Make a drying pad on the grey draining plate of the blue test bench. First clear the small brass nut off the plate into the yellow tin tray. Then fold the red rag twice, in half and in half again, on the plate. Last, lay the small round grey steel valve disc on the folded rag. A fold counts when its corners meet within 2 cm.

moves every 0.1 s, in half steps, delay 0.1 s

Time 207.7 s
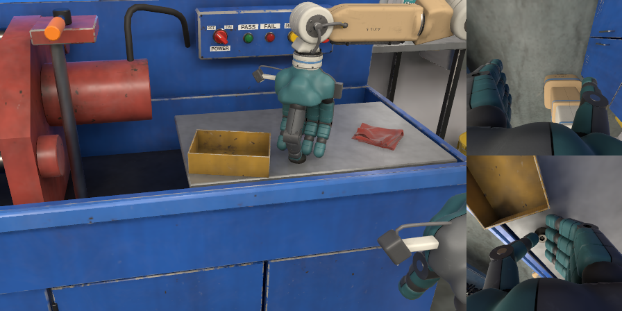C528 R538615483498600497540504591013t500475680i543513684m514513684r486513684l457513684e623542496 L562601337500600500480500598156t500597680i543407683m514407683r486407683l457407683e645538347

R504484499
R504482499
R506482499
R506482499
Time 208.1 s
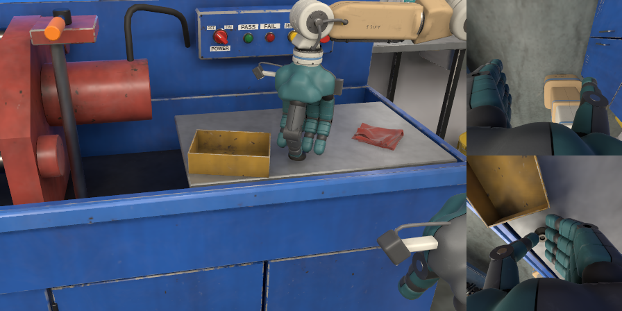C528 R538613483498600497540504591012t500475680i543513684m514513684r486513684l457513684e623542497 L562601337500600500480500598156t500597680i543407683m514407683r486407683l457407683e645538347

R504486499
hold
hold
hold
hold
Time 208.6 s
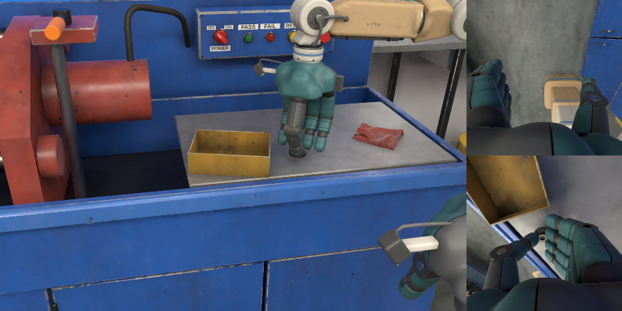C528 R539612483498600496540504591012t500475680i543513684m514513684r486513684l457513684e623542497 L562601337500600500480500598156t500597680i543407683m514407683r486407683l457407683e645538347

hold
R506492497
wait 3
R504498499
R504502499
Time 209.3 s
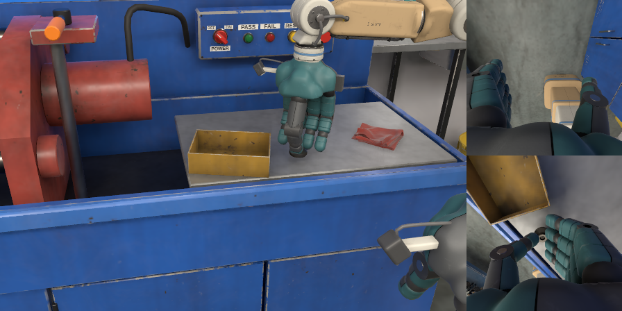C528 R539611482498600496540504591012t500475680i543513684m514513684r486513684l457513684e623542497 L562601337500600500480500598156t500597680i543407683m514407683r486407683l457407683e645538347

R504506499
R504506499
R504504499
R504504499
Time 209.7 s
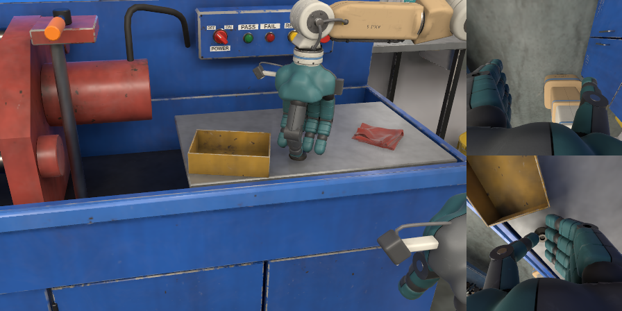C528 R539613483498600496540504591012t500475680i543513684m514513684r486513684l457513684e623542497 L562601337500600500480500598156t500597680i543407683m514407683r486407683l457407683e645538347

R504506499
R506504499
R506494499
hold
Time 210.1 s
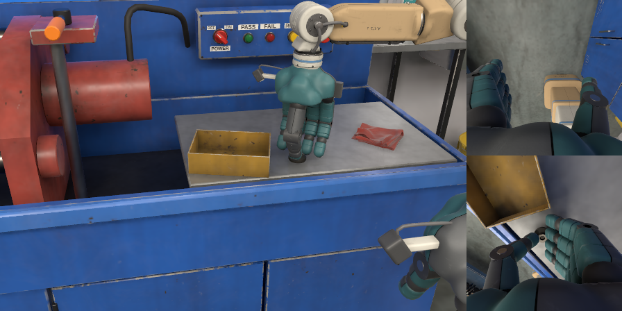C528 R539615482498600497540504591012t500475680i543513684m514513684r486513684l457513684e623542496 L562601337500600500480500598156t500597680i543407683m514407683r486407683l457407683e645538347

hold
hold
hold
hold
Rt500509497i500496498m500496498r500496498l500496498
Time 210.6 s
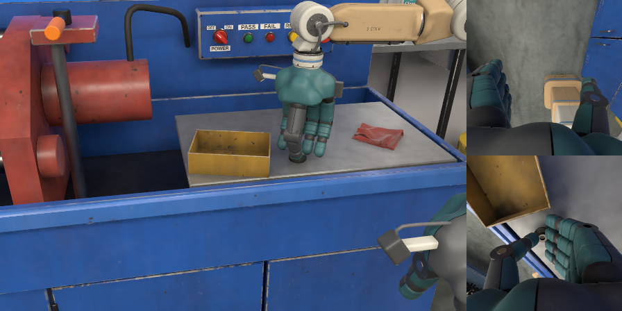C528 R539615482498600496540504591012t500475680i543513684m514513684r486513684l457513684e623542496 L562601337500600500480500598156t500597680i543407683m514407683r486407683l457407683e645538347

Rt500505498i500502499m500502499r500502499l500502499
Rt500498500i500510500m500506499r500506499l500510500
Rt500495501i500513500m500506499r500506499l500513500
Rt500494501m500509500r500509500
Rm500508500r500508500
hold
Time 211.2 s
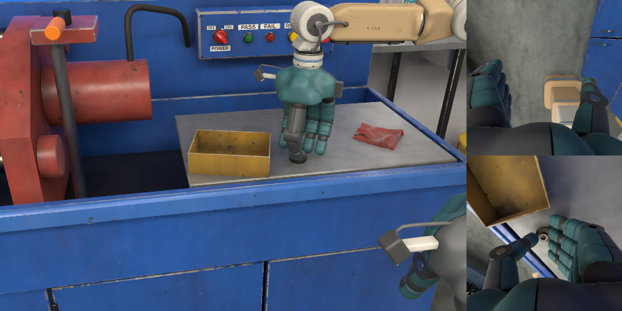C528 R539615482498600496540504591023t500473680i543522683m514522683r486522683l457522683e623542496 L562601337500600500480500598156t500597680i543407683m514407683r486407683l457407683e645538347

Rm500502500r500502500
hold
hold
R506476501
R511458504500504500500
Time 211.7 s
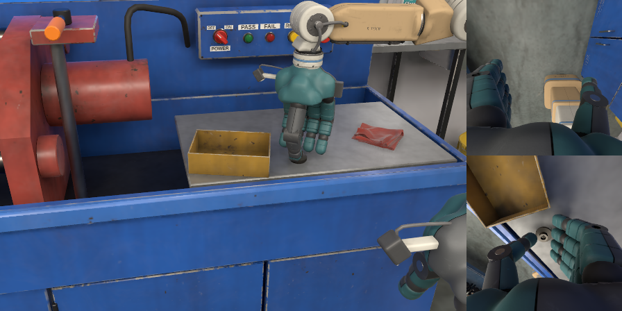C528 R539615482498600496540504591029t500471680i543526683m514526683r486526683l457526683e623542496 L562601337500600500480500598156t500597680i543407683m514407683r486407683l457407683e645538347

R525456511502522500500
R541468521504542497500
R552480527503554495500
R554486528501558496500
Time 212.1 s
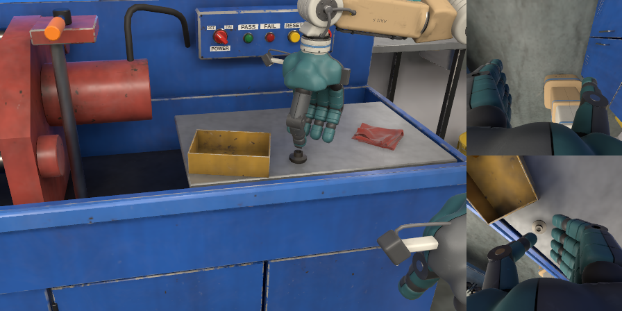C528 R543607485498600498555503584030t500471680i543526683m514526683r486526683l457526683e627546501 L562601337500600500480500598156t500597680i543407683m514407683r486407683l457407683e645538347

R543492524501560496500
R532496518499562496500
R529498513500562498500
R532498516500560498500
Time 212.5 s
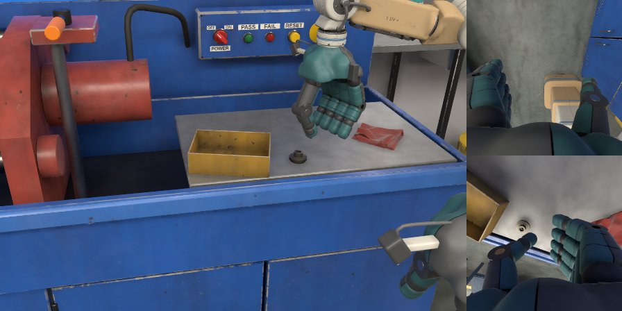C528 R552605490499600499586501551030t500471680i543526683m514526683r486526683l457526683e633550507 L562601337500600500480500598156t500597680i543407683m514407683r486407683l457407683e645537347

R534496518500560498500
R534498518500560498500
R534498516500560500500 L506496499
R534498518500560500500
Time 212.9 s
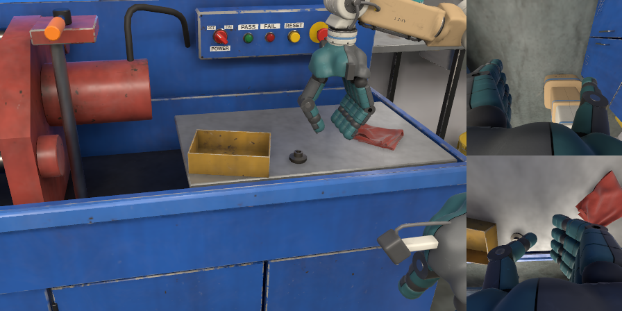C528 R557605494500600499599500512030t500471680i543526683m514526683r486526683l457526683e639553512 L562601337500600500481500598156t500597680i543407683m514407683r486407683l457407683e645537347

R534498518500560498500
R534498516500560498500
R532498516500560498500
R532498518500560498500
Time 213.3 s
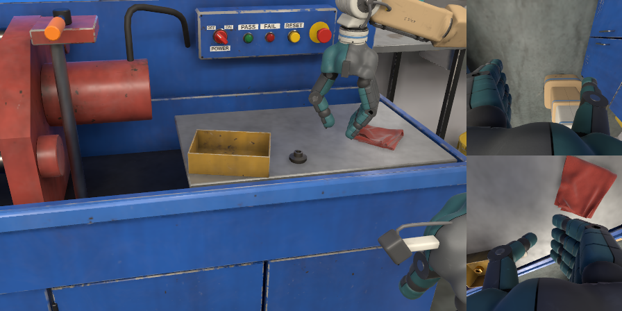C528 R564606498499600499594500467030t500471680i543526683m514526683r486526683l457526683e645556517 L562601337500600500480500598156t500597680i543407683m514407683r486407683l457407683e645538347

R532498518500560500500
R534498518500560500500
R531498514500560498500
R529500513500560498500
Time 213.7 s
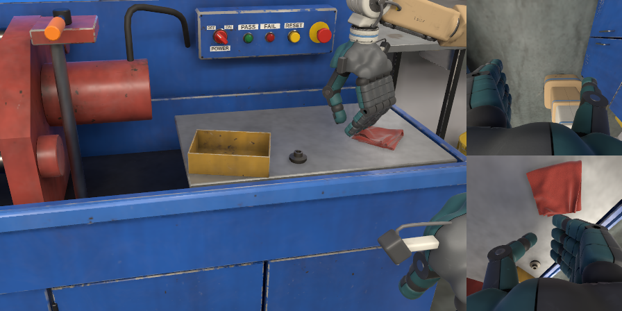C528 R571606502499600500569500428030t500471680i543526683m514526683r486526683l457526683e651557523 L562601337500600500480500598156t500597680i543407683m514407683r486407683l457407683e645537347

R532504516500554500500
R534510520500548500500
R534518518500536498500
R529522515498524498500
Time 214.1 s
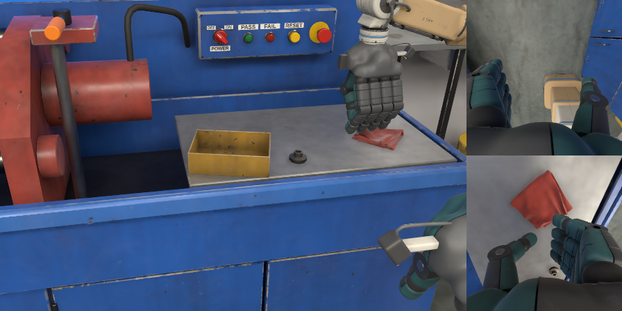C528 R578608507499600500528500404030t500471680i543526683m514526683r486526683l457526683e658558528 L562601337500600500480500598156t500597680i543407683m514407683r486407683l457407683e645537347

R518512507498514500500
R506500501
hold
hold
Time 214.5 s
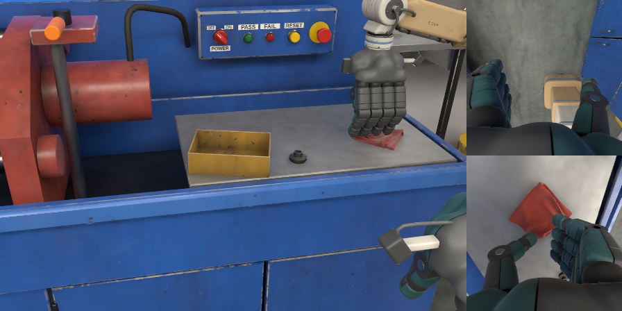C528 R582611509500600499516499401030t500471680i543526683m514526683r486526683l457526683e662558530 L562601337500600500480500598156t500597680i543407683m514407683r486407683l457407683e645537347

hold
hold
R502498502
hold
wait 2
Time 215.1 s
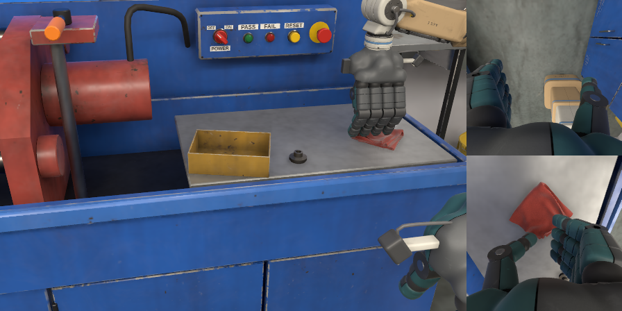C528 R581612509500600499516499401030t500471680i543526683m514526683r486526683l457526683e662558530 L562601337500600500480500598156t500597680i543407683m514407683r486407683l457407683e645537347

R502498498
R501502494
R500504492
R499506494
R499506496
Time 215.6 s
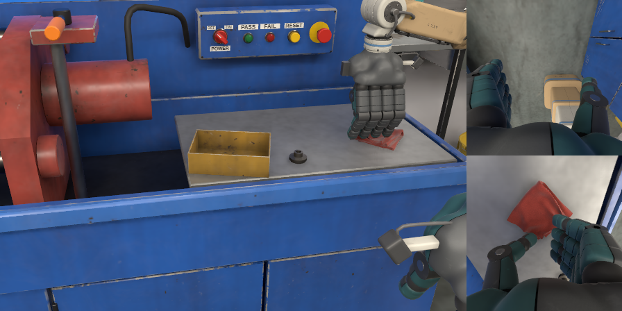C528 R581613508500600499516499401030t500471680i543526683m514526683r486526683l457526683e661559529 L562601337500600500480500598156t500597680i543407683m514407683r486407683l457407683e645537347

R501508496
R501508496502500500500
R502506498
R502506498
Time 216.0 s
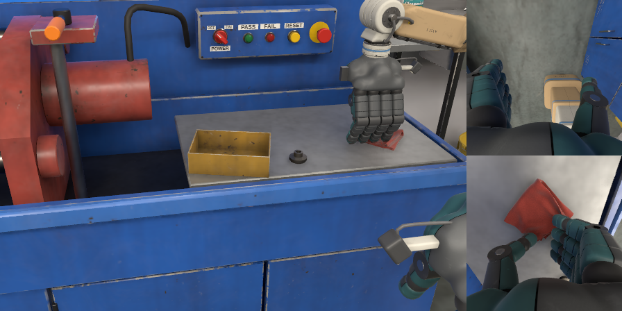C528 R581616507500600499516499401030t500471680i543526683m514526683r486526683l457526683e661560527 L562601337500600500480500598156t500597680i543407683m514407683r486407683l457407683e645537347

R502508498
R504508499
R502496500
hold
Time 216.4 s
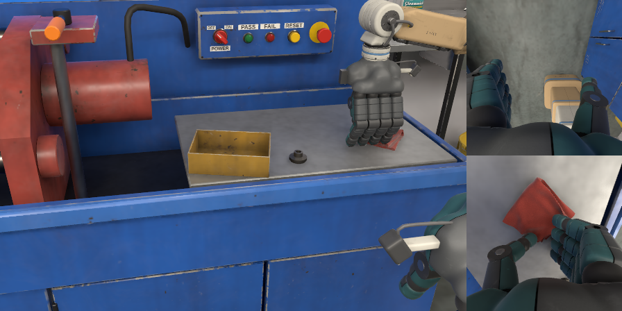C528 R581617507500600500516499401029t500471680i543526683m514526683r486526683l457526683e661560526 L562601337500600500480500598156t500597680i543407683m514407683r486407683l457407683e645537347

hold
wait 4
R504498499
R504500499
hold
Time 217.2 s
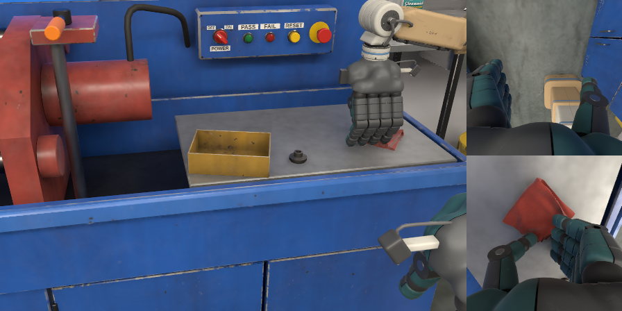C528 R581617507500600499516499401029t500471680i543526683m514526683r486526683l457526683e661560526 L562601337500600500480500598156t500597680i543407683m514407683r486407683l457407683e645537347

Rt500500501
R504502499
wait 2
R503502495t500502500i500498500m500498500r500497500l500497500
R505502493t500506498
R504502491t500513496i500495499m500495499r500495499l500495499
R504502491t500520493i500492498m500492498r500492498l500492498
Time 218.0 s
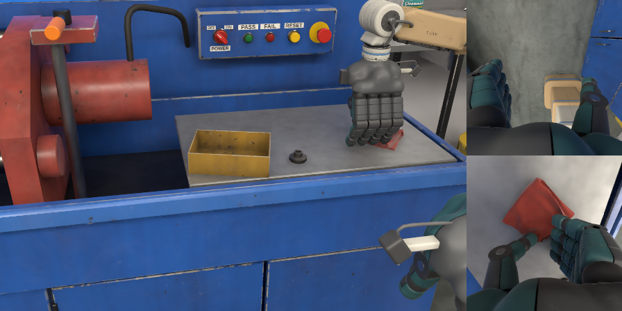C528 R581617507500600500516500401028t500471681i543525683m514525683r486525683l457525683e661561525 L562601337500600500480500598156t500597680i543407683m514407683r486407683l457407683e645537347

hold
Rt500513495i500494498m500494498r500494498l500494498
Rt500506499i500496500m500496500r500496500l500496500
Rt500500501i500499500m500499500r500499500l500499500
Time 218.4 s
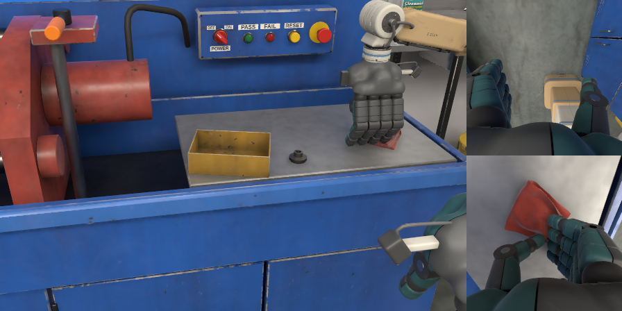C528 R581617506501600500516499401003t500489675i543517681m514517681r486517681l457517681e661561525 L562601337500600500480500598156t500597680i543407683m514407683r486407683l457407683e645537347

Rt500495503i500501501m500501501r500501501l500501501
Rt500494503i500501501m500501501r500501501l500501501
Rt500494503i500502501m500502501r500502501l500502501
Rt500494503i500502501m500502501r500502501l500502501
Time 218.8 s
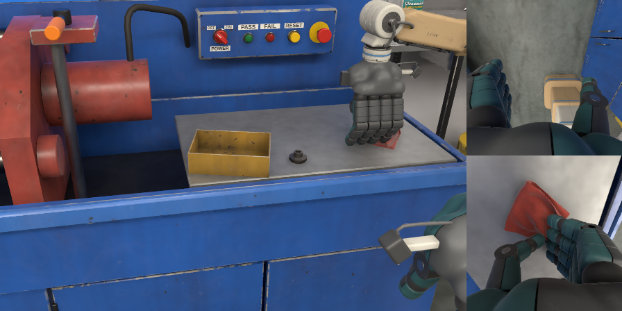C528 R581617506501600499516499401003t500487677i543516682m514516682r486516682l457516682e661561525 L562601337500600500480500598156t500597680i543407683m514407683r486407683l457407683e645537347

Ri500502501m500502501r500502501l500502501
Rt500495502
Ri500502501m500502501r500502501l500502501
hold
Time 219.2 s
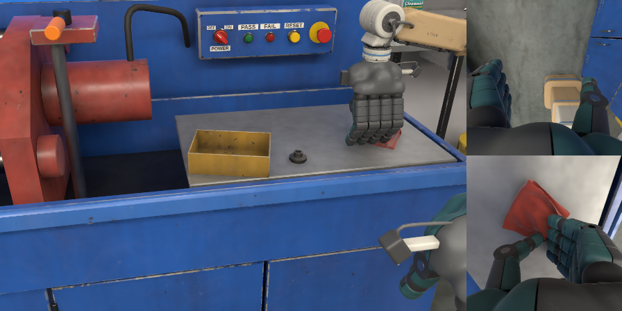C528 R581617506501600500516499401008t500483679i543517682m514517682r486517682l457517682e661561525 L562601337500600500480500598156t500597680i543407683m514407683r486407683l457407683e645537347

hold
Rt500497501
R502498500
R502494500
R504490499i500502501m500502501r500502501l500502501
R504488499t500496501i500503501m500503501r500503501l500503501
R502488498t500494501i500505501m500505501r500505501l500505501
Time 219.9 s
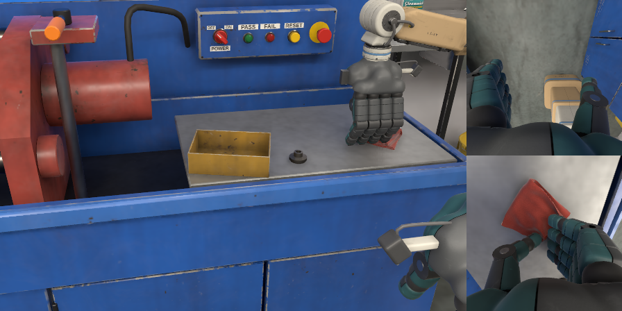C528 R581617506500600500516499401012t500480679i543518683m514518683r486518683l457518683e661561525 L562601337500600500480500598156t500597680i543407683m514407683r486407683l457407683e645537347

R502490498t500493501i500505500m500505500r500505500l500505500
R502492498i500504500m500504500r500504500l500504500
R502490500
R502486500
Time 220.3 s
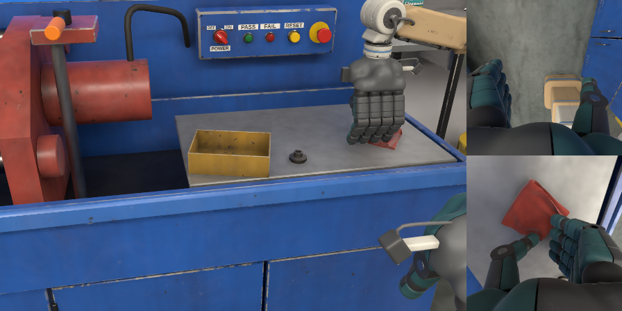C528 R581615506500600500516499401022t500475680i543523684m514523684r486523684l457523684e661561526 L562601337500600500480500598156t500597680i543407683m514407683r486407683l457407683e645537347

R504482499
R504478499
R502476500
R502476498
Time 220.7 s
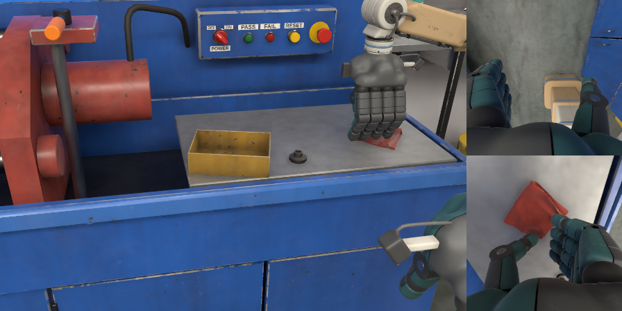C528 R581612506500600500516500401025t500473680i543524684m514524684r486524684l457524684e661560527 L562601337500600500480500598156t500597680i543407683m514407683r486407683l457407683e645537347

R502482498
R502488500
hold
hold
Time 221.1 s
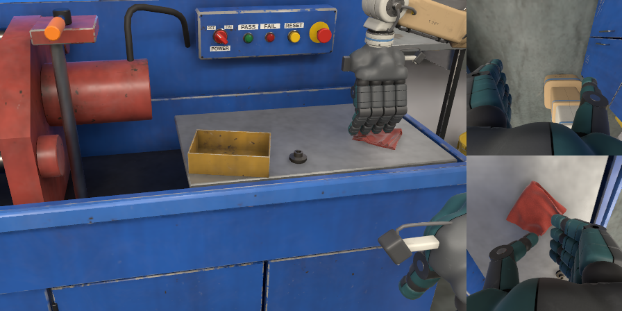C528 R581609506500600500516500401025t500473680i543524684m514524684r486524684l457524684e660559528 L562601337500600500480500598156t500597680i543407683m514407683r486407683l457407683e645537347

R502508500500496500500t500498500i500501500m500501500r500501500l500501500
R502520500500494500500
R502524502500494500500
R500520502500494502500
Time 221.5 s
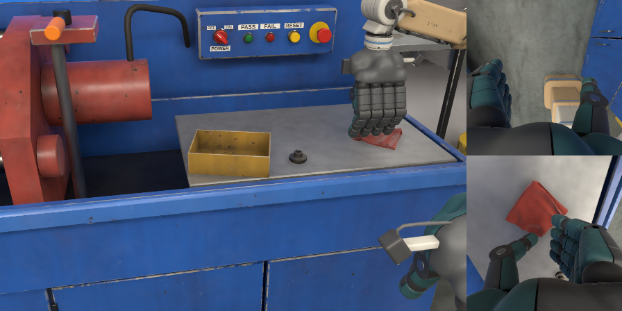C528 R581611506500600499518499402026t500473680i543524684m514524684r486524684l457524684e660559527 L562601337500600500480500598156t500597680i543407683m514407683r486407683l457407683e645537347

R500510502500496502500
hold
hold
hold
R502500498
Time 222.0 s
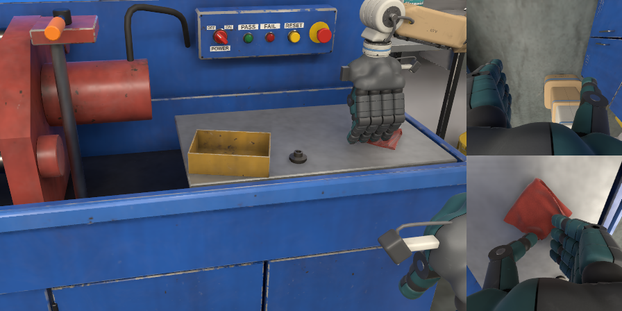C528 R581615507500600499522499402027t500472680i543525684m514525684r486525684l457525684e661560526 L562601337500600500480500598156t500597680i543407683m514407683r486407683l457407683e645537347

R502504498
R502506498
R504508499
R504508499
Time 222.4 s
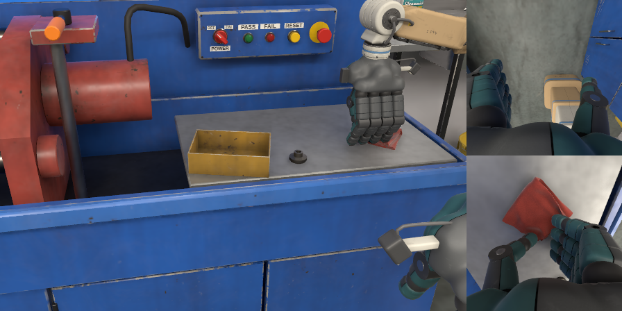C528 R580616507500600499522500402027t500472680i543525684m514525684r486525684l457525684e661560526 L562601337500600500480500598156t500597680i543407683m514407683r486407683l457407683e645537347

R504508499
R504496499
Ri500501500m500501500
hold
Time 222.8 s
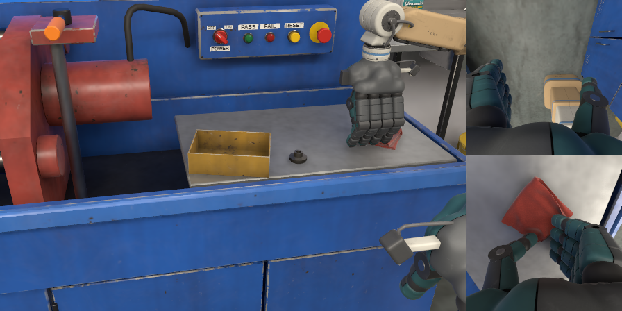C528 R581617507500600500522500402027t500472680i543525684m514525684r486525684l457525684e661561525 L563601337500600500480500598156t500597680i543407683m514407683r486407683l457407683e645537347

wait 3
R502498500
R502500500
hold
R502500500
Ri500501500
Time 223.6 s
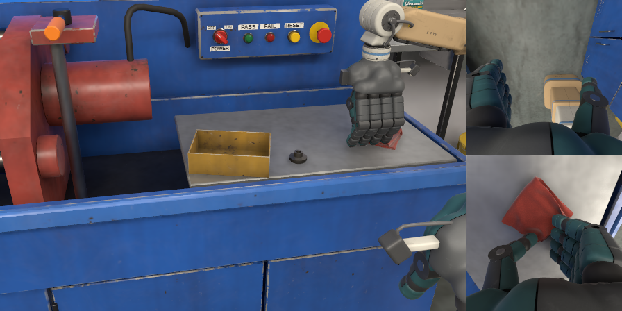C528 R581617507500600499522499402028t500472680i543525684m514525684r486525684l457525684e661561526 L562601337500600500480500598156t500597680i543407683m514407683r486407683l457407683e645537347

R502502500
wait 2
R503502495i500500499m500499500
R505502493t500506498i500497499m500497499r500497499l500497499
R505502493t500513495i500494498m500494498r500494498l500494498
R505500493t500519493i500492498m500492498r500492498l500492498
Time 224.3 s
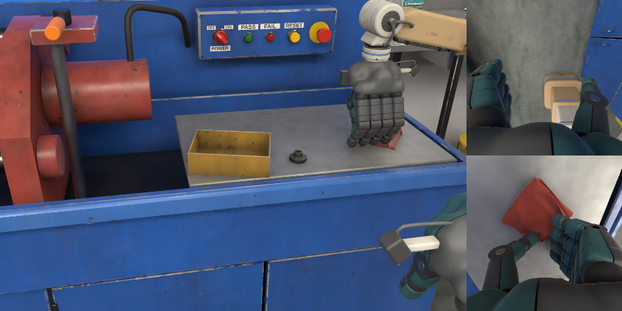C528 R581617506500600500522500402027t500472680i543525683m514525683r486525683l457525683e661561525 L562601337500600500480500598156t500597680i543407683m514407683r486407683l457407683e645537347

R503500495
Rt500512496i500495499m500495499r500495499l500495499
Ri500496499m500496499r500496499l500496499
Rt500503500i500497500m500497500r500497500l500497500
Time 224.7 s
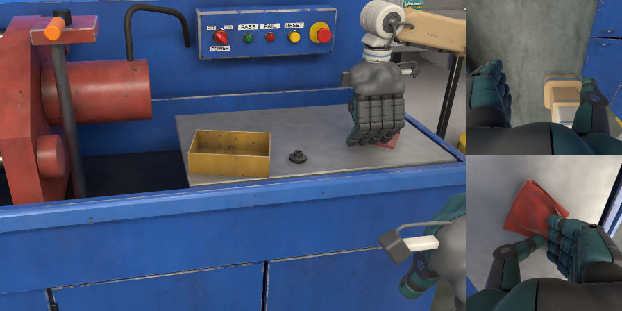C528 R581617505500600499522499402003t500488674i543517681m514517681r486517681l457517681e661561524 L562601337500600500480500598156t500597680i543407683m514407683r486407683l457407683e645537347

Rt500499502i500499501m500499501
Rt500496503i500501501m500501501r500501501l500501501
Rt500494503i500501501m500501501r500501501l500501501
Rt500494503i500502501m500502501r500502501l500502501
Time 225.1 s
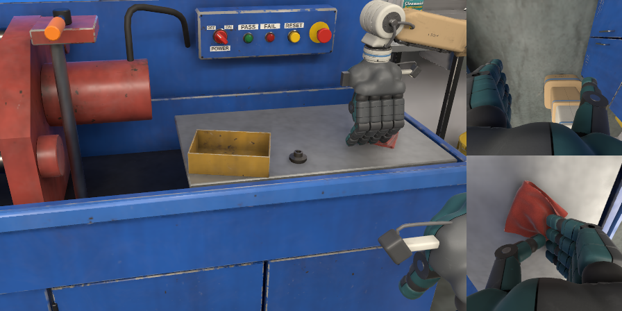C528 R581617505500600499522499402000t500489676i543515681m514515681r486515681l457515681e661561524 L562601337500600500480500598156t500597680i543407683m514407683r486407683l457407683e645537347

Rt500494503
Rt500495502i500502501m500502501r500502501l500502501
Rt500495502
Ri500502501m500502501r500502501l500502501
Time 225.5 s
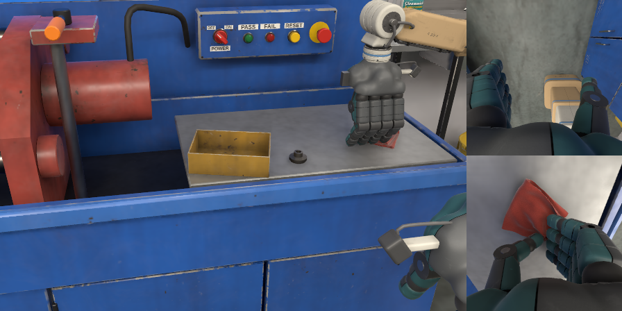C528 R581617505500600500522499402007t500483678i543516682m514516682r486516682l457516682e661561524 L562601337500600500480500598156t500597680i543407683m514407683r486407683l457407683e645537347

hold
Rt500497501i500502501m500502501r500502501l500502501
hold
R504498497i500502501m500502501
R504494497t500498501r500502501l500502501
R504490499t500498501i500502501m500502501
R502488500t500496501i500504501m500504501r500504501l500504501
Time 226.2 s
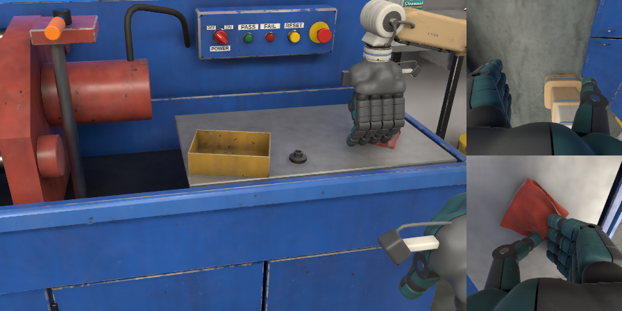C528 R581617505500600500522499402011t500480679i543517683m514517683r486517683l457517683e661561524 L562601337500600500480500598156t500597680i543407683m514407683r486407683l457407683e645537347

R502488498t500494500i500506500m500506500r500506500l500506500
R502490498t500493500i500506500m500506500r500506500l500506500
R502490500t500495500
R502490500
